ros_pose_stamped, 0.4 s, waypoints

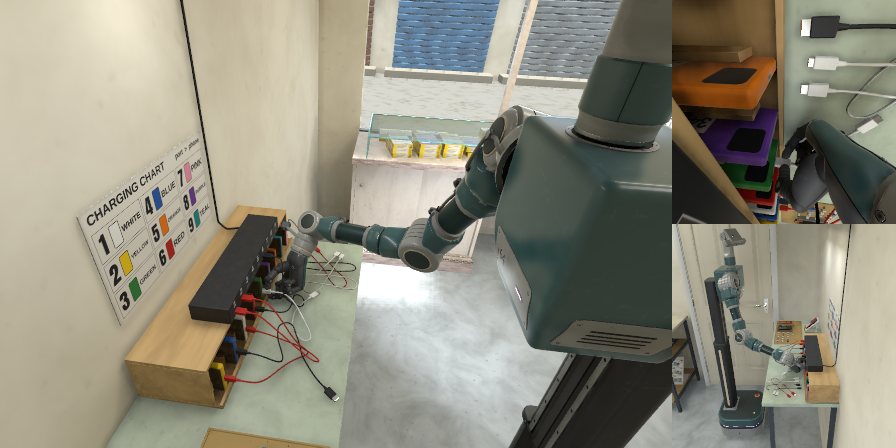R 535 -314 46, 58 80 -14, -19 -4 -98, 1, tips 15 35 106, 19 58 109, 7 45 62, -10 43 56, -21 41 51. Base. Camera 285 386 731, 8 -84 -54, -99 -12 3
pose: {position: {x: 0.5346, y: -0.3145, z: 0.0465}, orientation: {x: -0.702, y: 0.283, z: -0.159, w: 0.634}}
gripper: {position: 0.0012}
thumb: {thumb_x: 0.0152, thumb_y: 0.0353, thumb_z: 0.1058}
index: {index_x: 0.0187, index_y: 0.0581, index_z: 0.1085}
middle: {middle_x: 0.0068, middle_y: 0.0449, middle_z: 0.0624}
ring: {ring_x: -0.0098, ring_y: 0.0426, ring_z: 0.0564}
little: {little_x: -0.0214, little_y: 0.0415, little_z: 0.0512}
base: {forward: 0.0000, left: 0.0000, turn_left: 0.000}

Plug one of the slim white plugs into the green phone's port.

pose: {position: {x: 0.5359, y: -0.3134, z: 0.0480}, orientation: {x: -0.701, y: 0.281, z: -0.162, w: 0.635}}
gripper: {position: 0.0000}
thumb: {thumb_x: 0.0168, thumb_y: 0.0403, thumb_z: 0.1038}
index: {index_x: 0.0198, index_y: 0.0521, index_z: 0.1056}
middle: {middle_x: 0.0068, middle_y: 0.0449, middle_z: 0.0623}
ring: {ring_x: -0.0099, ring_y: 0.0427, ring_z: 0.0562}
little: {little_x: -0.0210, little_y: 0.0415, little_z: 0.0512}
base: {forward: 0.0001, left: 0.0000, turn_left: 0.000}
